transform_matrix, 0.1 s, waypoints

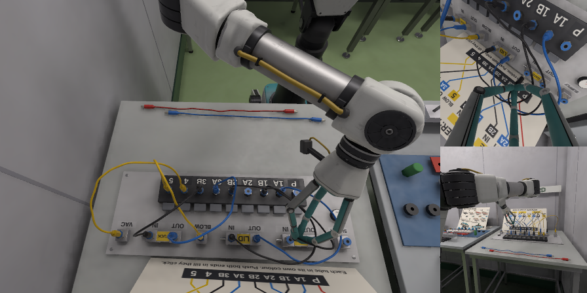R 720 -224 128, 49 -29 -82, 12 96 -26, 0, tips 0 -4 200, 3 4 201, -5 4 201. Base. Camera 762 -381 654, -43 0 -90, 3 100 -1
matrix: -0.861 0.117 0.495 0.720 -0.034 0.958 -0.286 -0.224 -0.507 -0.263 -0.820 0.128; gripper: 0.000; thumb: 0.000 -0.004 0.200; index: 0.003 0.004 0.201; middle: -0.005 0.004 0.201
base: 0.000 0.000 0.000

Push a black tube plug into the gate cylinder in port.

matrix: -0.815 0.106 0.569 0.720 -0.084 0.951 -0.297 -0.218 -0.573 -0.290 -0.767 0.118; gripper: 0.007; thumb: 0.000 0.007 0.196; index: -0.011 -0.006 0.194; middle: 0.009 -0.005 0.194
